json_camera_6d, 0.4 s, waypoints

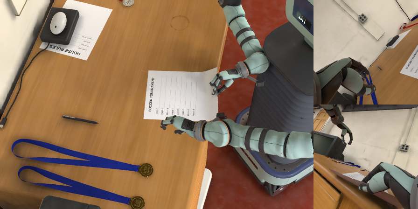R 216 -44 1704, -51 77 37, -81 -29 -50, 0, tips 12 31 105, 14 42 105, 5 37 62. L 48 78 1496, -42 29 86, 84 48 25, 30, tips 12 -18 104, 18 -61 105, 3 -61 105. Camera 2253, -6 -49 -87
{"right": {"position": [0.216, -0.044, 1.704], "rotation": [0.277, 0.560, -0.780, -0.814, -0.295, -0.501], "gripper": 0.000, "thumb": [0.012, 0.031, 0.105], "index": [0.014, 0.042, 0.105], "middle": [0.005, 0.037, 0.062]}, "left": {"position": [0.048, 0.078, 1.496], "rotation": [0.343, -0.828, 0.444, 0.841, 0.481, 0.248], "gripper": 0.030, "thumb": [0.012, -0.018, 0.104], "index": [0.018, -0.061, 0.105], "middle": [0.003, -0.061, 0.105]}}

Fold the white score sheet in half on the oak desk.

{"right": {"position": [0.194, -0.066, 1.666], "rotation": [0.158, 0.532, -0.832, -0.937, -0.184, -0.296], "gripper": 0.000, "thumb": [0.013, 0.043, 0.101], "index": [0.015, 0.034, 0.102], "middle": [0.005, 0.037, 0.060]}, "left": {"position": [0.048, 0.078, 1.496], "rotation": [0.343, -0.827, 0.445, 0.841, 0.481, 0.247], "gripper": 0.029, "thumb": [0.012, -0.018, 0.105], "index": [0.018, -0.061, 0.105], "middle": [0.003, -0.061, 0.105]}}
